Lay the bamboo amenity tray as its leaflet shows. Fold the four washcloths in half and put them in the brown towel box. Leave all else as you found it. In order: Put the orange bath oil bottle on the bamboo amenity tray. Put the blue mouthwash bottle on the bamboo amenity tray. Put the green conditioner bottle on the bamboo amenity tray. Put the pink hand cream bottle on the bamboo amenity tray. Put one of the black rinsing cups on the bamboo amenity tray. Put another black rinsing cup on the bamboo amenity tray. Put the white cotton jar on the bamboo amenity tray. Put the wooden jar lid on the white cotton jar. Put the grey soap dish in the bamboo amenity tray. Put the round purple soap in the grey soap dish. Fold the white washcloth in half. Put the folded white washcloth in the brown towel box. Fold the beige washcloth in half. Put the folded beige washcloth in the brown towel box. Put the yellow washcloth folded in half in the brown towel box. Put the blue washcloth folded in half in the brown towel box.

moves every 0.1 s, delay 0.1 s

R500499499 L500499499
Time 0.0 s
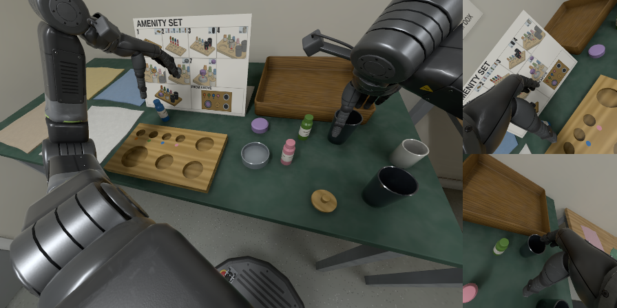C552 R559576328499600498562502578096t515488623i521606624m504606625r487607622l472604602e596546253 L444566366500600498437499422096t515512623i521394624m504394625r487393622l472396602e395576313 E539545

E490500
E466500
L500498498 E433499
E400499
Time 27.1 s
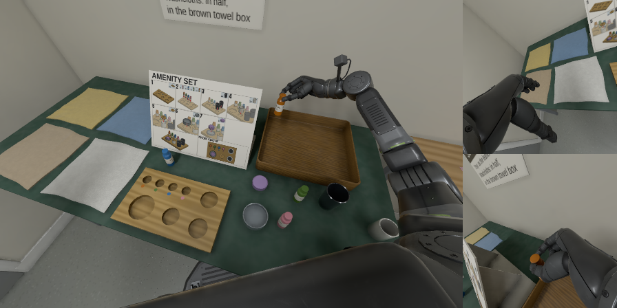C553 R551599390418557493492500600008t518530624i518561626m506545562r490543556l478541551e609591295 L355569292501600499520499402096t515512623i521394624m504394625r487393622l472396602e367578219 E488552

R515498490
R511499493
R506499496
R502499499499500500500
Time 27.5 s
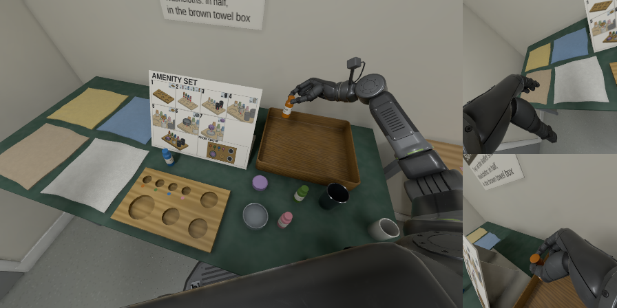C553 R557599386418557495494500600008t519530624i518561626m506545562r490543556l478541551e614589290 L355569292501600499520499402096t515512623i521394624m504394625r487393622l472396602e367578219 E488552

hold
hold
Rt501522493
hold
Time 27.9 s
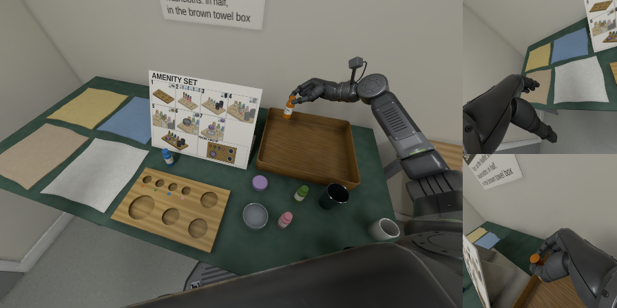C553 R558599385418557495494501600008t519530624i518561626m506545562r490543556l478541551e615589289 L356569292501600499520499402096t515512623i521394624m504394625r487393622l472396602e367578219 E488552

hold
R500500500
hold
hold
hold
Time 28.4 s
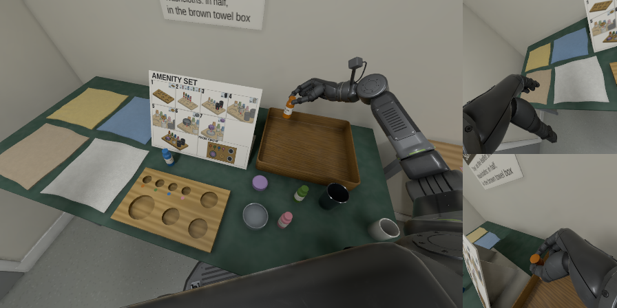C553 R558599385418557495494501600008t518530625i518561626m506545562r490543556l478541551e614589289 L355569292501600499520499402096t515512623i521394624m504394625r487393622l472396602e367578219 E488552

B499501500
B495505495
B487513486
B478523476
B470532468
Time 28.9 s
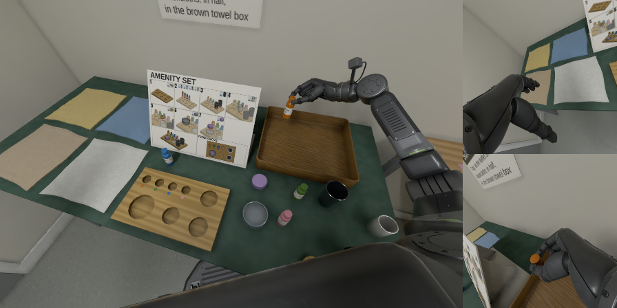C553 R557600385418557494494502600008t518530625i518561626m506545562r490543556l478541551e613589288 L355568292501600499520499402096t515512623i521394624m504394625r487393622l472396602e366577218 E488552

B464538461
R498497497501501500500 B460542457
B458546455
B458546455
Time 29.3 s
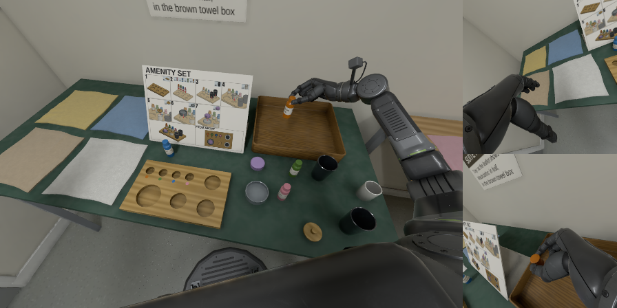C553 R557598385418557495494501600008t518530625i518561626m506545562r490543556l478541551e614589289 L355569292501600499520499402096t515512623i521394624m504394625r487393622l472396602e367578219 E488552

B461543456
R499500501 B464539460
B470532468
B477524476
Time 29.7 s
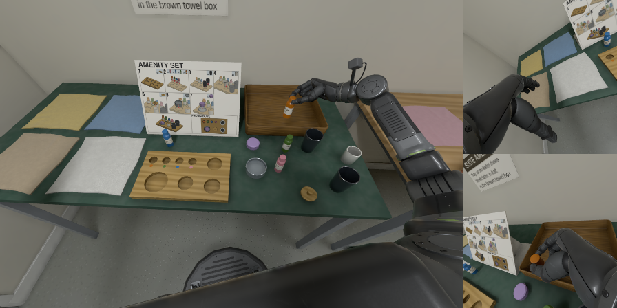C553 R558598386418557496495500600008t518530625i518561626m506545562r490543556l478541551e615589290 L356569292501600499520499402096t515512623i521394624m504394625r487393622l472396602e368577220 E488552

B486515484
hold
hold
hold
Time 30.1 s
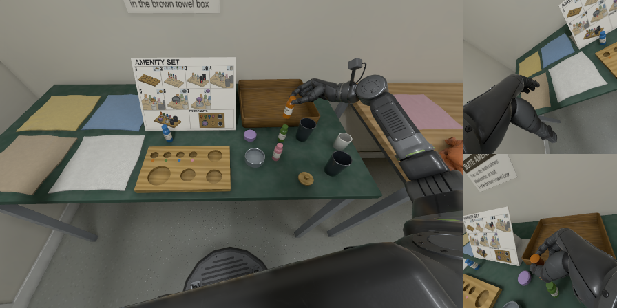C553 R558598386418557496495500600008t518530625i518561626m506545562r490543556l478541551e615590291 L356569293501600499520499402096t515512623i521394624m504394625r487393622l472396602e368577221 E488552

hold
hold
hold
hold
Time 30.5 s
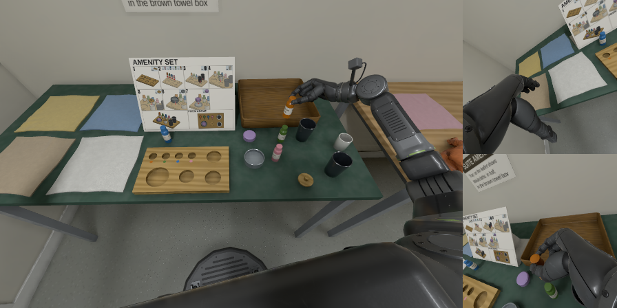C553 R558599385418557495495501600008t518530625i518561626m506545562r490543556l478541551e614589289 L355568292501600499520499402096t515512623i521394624m504394625r487393622l472396602e367578219 E488552

hold
hold
R493500497
R485500494500499500500
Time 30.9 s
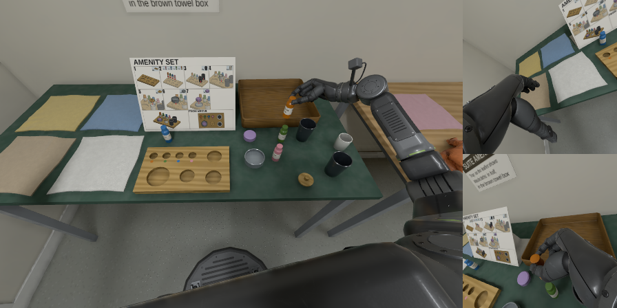C553 R558599385418557495495501600008t518530625i518561626m506545562r490543556l478541551e615589289 L355569292501600499520499402096t515512623i521394624m504394625r487393622l472396602e367578219 E488552

R476500491500498500500
R470499490500498500500
R464499487500498500500
R460498485500497500500
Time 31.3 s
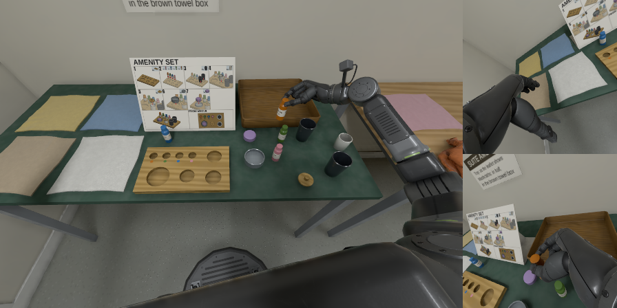C553 R549599382418557494493501600008t518530625i518561626m506545562r490543556l478541551e614591289 L355569292501600499520499402096t515512623i521394624m504394625r487393622l472396602e367578219 E488552

R457499485500497500500
R455499485
R454499484500498500500
R455497485500498500500
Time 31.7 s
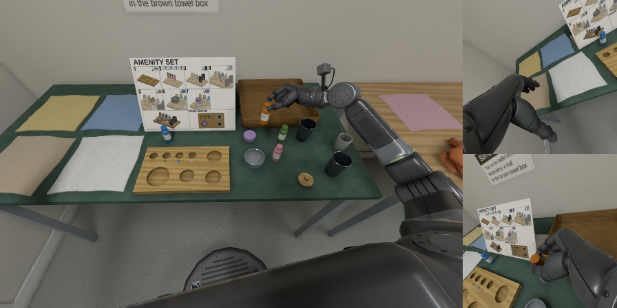C553 R532599376419558491489501599008t518530625i518561626m506545562r490543556l478541551e611593291 L356569292501600499520499402096t515512623i521394624m504394625r487393622l472396602e367577219 E488552

R455498485500497500500
R456500486
R455500487
R455499488500499501500
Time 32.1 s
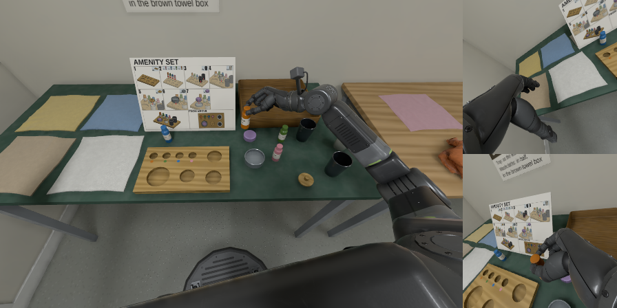C553 R514599370419558488486501599008t518530625i518561626m506545562r490543556l478541551e604597295 L356569292501600499520499402096t515512623i521394624m504394625r487393622l472396602e368577219 E488552

R456498488
R456499488
R457500491
R458502493
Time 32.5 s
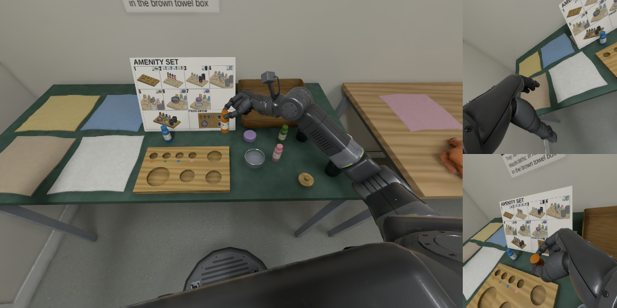C553 R495599365419557488485501599008t518530625i518561626m506545562r490543556l478541551e593602300 L356569292501600499520499402096t515512623i521394624m504394625r487393622l472396602e368577219 E488552

R457504492
R457504491
R455503492500500500500
R454503492e461505509
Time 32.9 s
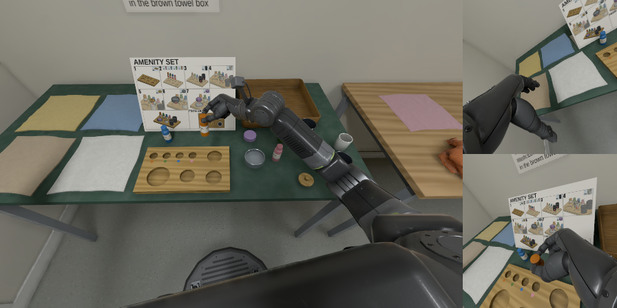C553 R477600362419557488485501599008t518530625i518561626m506545562r490543556l478541551e579607304 L356569292501600499520499402096t515512623i521394624m504394625r487393622l472396602e368577219 E488552

R454505493e461504507
R456507493e462504503
R456508493
R458507494
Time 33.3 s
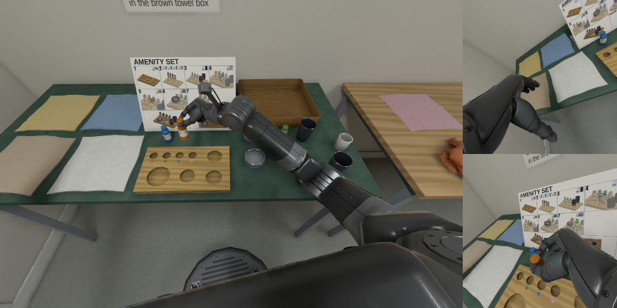C553 R458602359419557487485501599008t518530625i518561626m506545562r490543556l478541551e564609306 L356569292501600499520499402096t515512623i521394624m504394625r487393622l472396602e368577219 E488552

R459509495
R460511496
R463514496
R467517497
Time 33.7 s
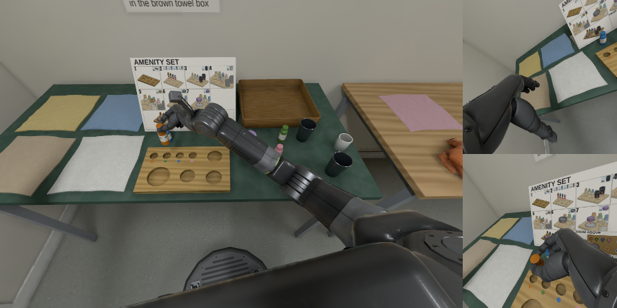C553 R439607357419557487485501599008t518530625i518561626m506545562r490543556l478541551e545610305 L356569292501600499520499402096t515512623i521394624m504394625r487393622l472396602e368577219 E488552

R474520497
R481522497e484502494
R487521498e490501496
R491518499e494499500
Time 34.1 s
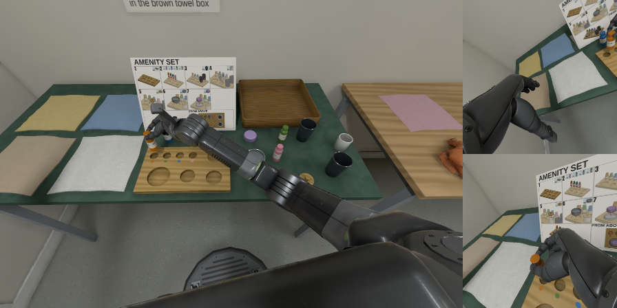C553 R429615356419557487485501599008t518530625i518561626m506545562r490543556l478541551e539611303 L356569292501600499520499402096t515512623i521394624m504394625r487393622l472396602e368577219 E488552

R493516499e496498501
R496512499e498498502
R499507499
hold
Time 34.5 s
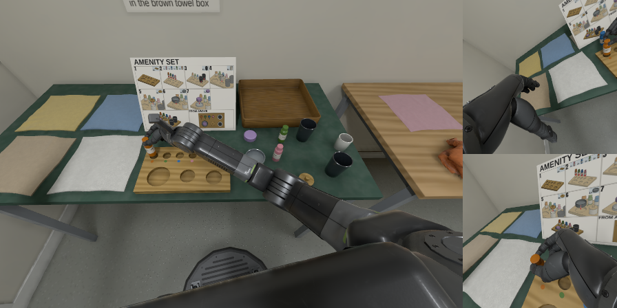C553 R426622356419557487485501599008t518530625i518561626m506545562r490543556l478541551e538610303 L356569292501600499520499402096t515512623i521394624m504394625r487393622l472396602e368577219 E488552

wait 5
R501498500
hold
hold
R502500500
R502501500
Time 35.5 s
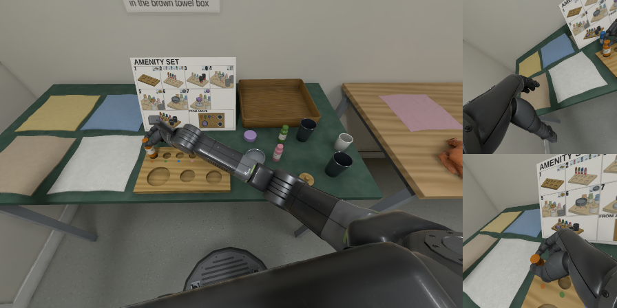C553 R426622356419557488485501599008t518530625i518561626m506545562r490543556l478541551e538610303 L356569292501600499520499402096t515512623i521394624m504394625r487393622l472396602e368577219 E488552

R502503500
R501504500
R501505500
R500504500
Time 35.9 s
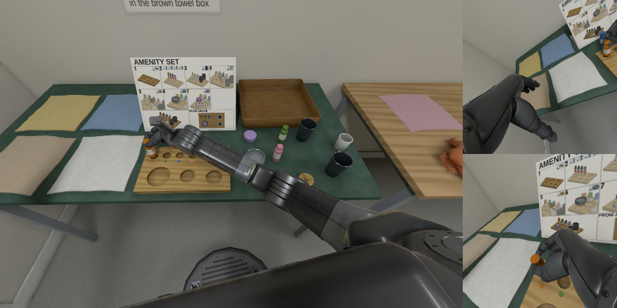C553 R426624356419557488485501599008t518530625i518561626m506545562r490543556l478541551e538610303 L356569292501600499520499402096t515512623i521394624m504394625r487393622l472396602e368577219 E488552

R500503500
R501502500
R501502500
R502502500
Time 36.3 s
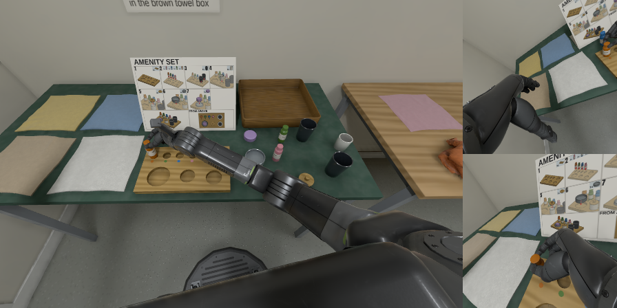C553 R425626356419557487485501599008t518530625i518561626m506545562r490543556l478541551e538611303 L356569292501600499520499402096t515512623i521394624m504394625r487393622l472396602e368577219 E488552

R501502499
R501502499
R501502499
hold
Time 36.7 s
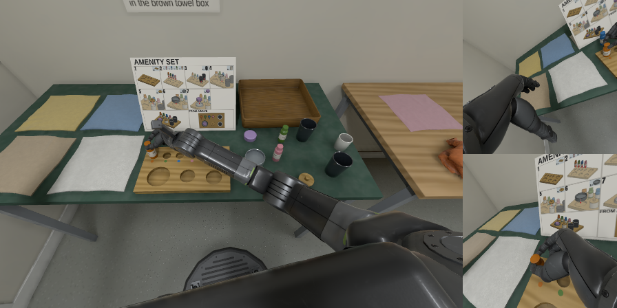C553 R426627356419557488485501599008t518530625i518561626m506545562r490543556l478541551e538611302 L356569292501600499520499402096t515512623i521394624m504394625r487393622l472396602e368577219 E488552

R501501500
R501501500
R500501500
R500500499
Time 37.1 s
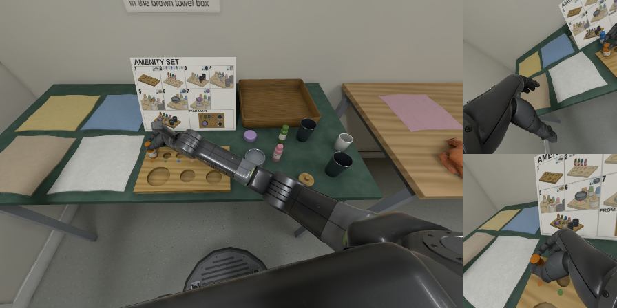C553 R426628356419557488485501599008t518530625i518561626m506545562r490543556l478541551e538611302 L356569292501600499520499402096t515512623i521394624m504394625r487393622l472396602e368577219 E488552

R501500500
R501500500
R501501500
R501501500
R502502500
R501499500
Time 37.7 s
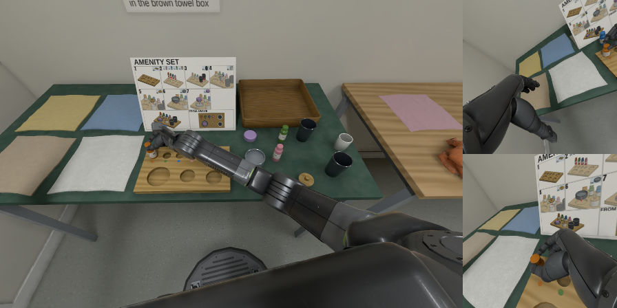C553 R425629356419557488485500599008t518530625i518561626m506545562r490543556l478541551e538612302 L356569292501600499520499402096t515512623i521394624m504394625r487393622l472396602e368577219 E488552

hold
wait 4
R502499500t502516495i501483494
Rt501506499i500494499
Rt500499500i500501500
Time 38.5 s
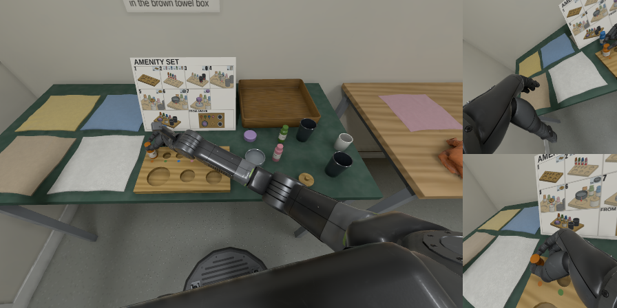C553 R425628356419557488485501599009t518530625i518561626m506545562r490543556l478541551e538611302 L356569292501600499520499402096t515512623i521394624m504394625r487393622l472396602e368577219 E488552

Rt500499500i500501500
Rt500498500i500502500
Rt500498500i500502500
Rt499495500i500506500m500499502r500499501l500499501
Rt498491499i499511499m500499505r500500503l501498503
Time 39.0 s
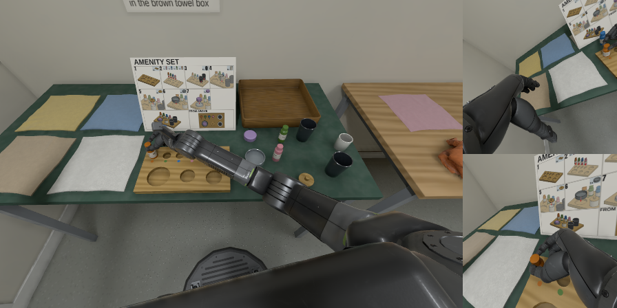C553 R425629356419557488485501599013t518527625i517564626m506545562r490543556l478541551e538612302 L356569292501600499520499402096t515512623i521394624m504394625r487393622l472396602e368577219 E488552

Rt498489499i499512499m500499506r500500504l501498505
Rt498493500i498509500m500500506r500499503l501499503
Rm500500506r501497504l500500502
R501499500m500500505r500498504l500500502
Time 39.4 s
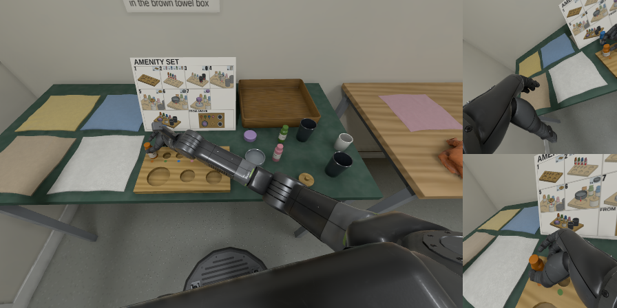C553 R426629356419557488485501599030t516516624i516577626m506544569r490542560l478539555e538612302 L356569292501600499520499402096t515512623i521394624m504394625r487393622l472396602e368577219 E488552

Rm500499504r500499505
hold
Rl501500502
hold
